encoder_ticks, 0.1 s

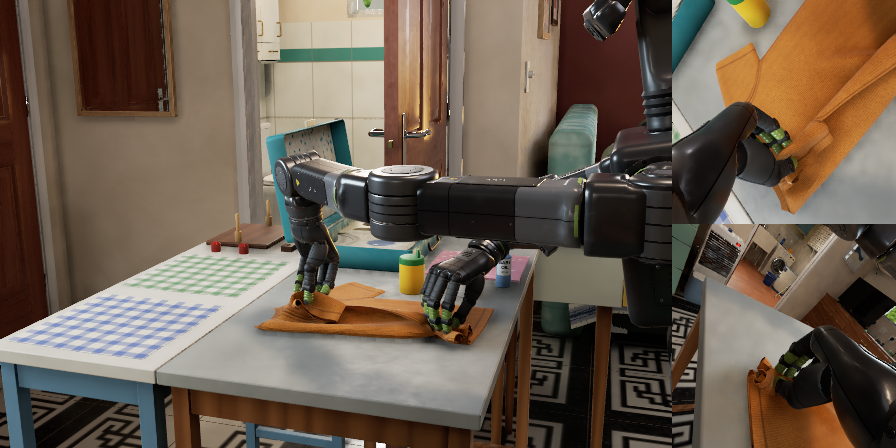R joints 72 45 -84 137 -148 44 -139, 362 16 26, 17 33 -93, 43 82 37, 2, tips 15 41 122, 20 58 125, 4 58 124, -13 54 122, -28 56 109. L joints 99 -1 -88 41 96 -86 -58, 610 7 45, 7 45 -89, 15 88 45, 8, tips 15 -35 124, 21 -58 125, 4 -58 125, -12 -55 122, -28 -57 109. Torso joints 179. Base. Camera 97 1165 460, 37 -91 -22, -93 -37 -2
2862,2564,1088,3603,360,2547,466,2,15,41,122,20,58,125,4,58,124,-13,54,122,-28,56,109,3170,2035,1051,2509,3143,1075,1384,8,15,-35,124,21,-58,125,4,-58,125,-12,-55,122,-28,-57,109,179,0,0,2048

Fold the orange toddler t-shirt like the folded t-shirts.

2861,2564,1088,3603,360,2547,466,0,16,46,121,21,54,124,4,56,123,-13,54,122,-28,56,109,3176,2056,1075,2525,3160,1069,1383,18,15,-30,124,21,-63,125,4,-62,125,-12,-61,121,-28,-63,109,179,0,0,2048
